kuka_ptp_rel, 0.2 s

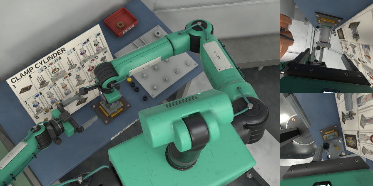R joints 73 15 -91 108 -108 90 -2, 451 35 150, 0 0 -100, 100 7 0, 27. L joints 44 63 -84 113 -5 21 54, 464 134 137, 26 -94 -21, 96 26 0, 110. Torso joints 767. Base. Camera -90 230 1436, 36 -22 -91, -46 -89 4

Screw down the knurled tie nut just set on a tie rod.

R: PTP_REL {A1 1.48, A2 -0.05, A3 -1.58, A4 0.04, A5 1.05, A6 -1.47, A7 -16.94}
